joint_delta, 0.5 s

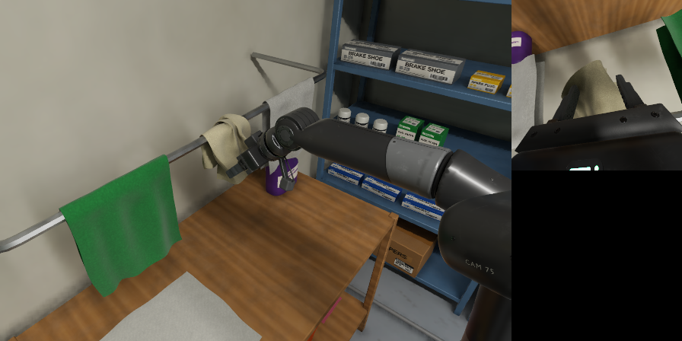R joints -20 0 23 94 3 41 -4, 487 412 1273, 50 50 -71, -71 70 -1, 70. Camera -207 417 1760, 81 -5 -59, -7 -100 -2

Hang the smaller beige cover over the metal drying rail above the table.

R508450486534543518467505
